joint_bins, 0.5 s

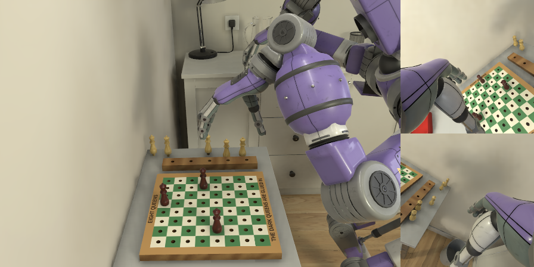R joints 132 49 -49 129 -97 115 -109, 440 -159 247, 0 0 -100, 100 0 0, 96, tips 15 -12 123, 21 106 124, 4 106 125, -13 107 122. L joints 112 50 -29 112 66 -115 40, 524 258 240, 0 0 -100, -100 0 0, 96, tips 15 12 123, 21 -106 124, 4 -106 125, -13 -107 122. Torso joints 255. Base. Camera 498 913 581, 13 -87 -47, -99 -12 -4

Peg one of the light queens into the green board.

127 128 127 126 126 127 126 255 128 128 128 128 128 128 128 128 128 128 128 128 128 127 127 126 127 129 127 255 128 128 128 128 128 128 128 128 128 128 128 128 128 126 128 128
